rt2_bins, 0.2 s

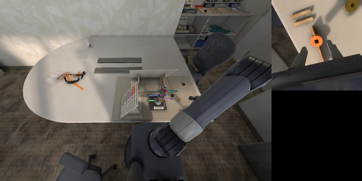R 325 -350 73, 0 0 -100, 100 0 0, 56. Base. Head 0 56. Camera 12 152 818, 56 0 -83, 0 -100 0

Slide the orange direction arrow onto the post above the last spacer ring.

0 128 127 124 128 128 128 126 128 128 128 128 128
